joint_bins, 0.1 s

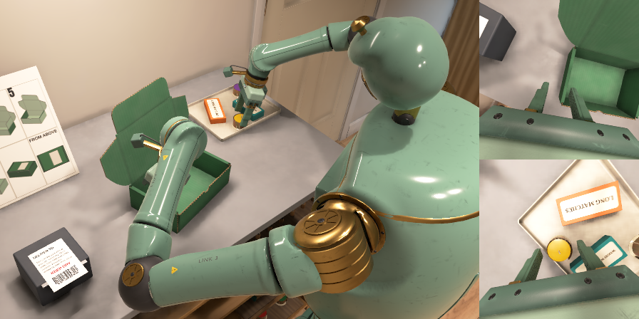R joints 98 50 -120 76 121 -58 -9, 560 -349 43, 16 17 -97, 71 -71 -1, 68. L joints 64 31 -60 113 96 -129 112, 489 133 140, 34 0 -94, 0 -100 0, 40. Torso joints 361. Base. Camera -27 719 954, 35 -65 -67, -84 -54 8

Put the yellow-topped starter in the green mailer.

126 127 129 125 129 128 126 157 128 128 128 128 128 128 128 93 128 128 128 128
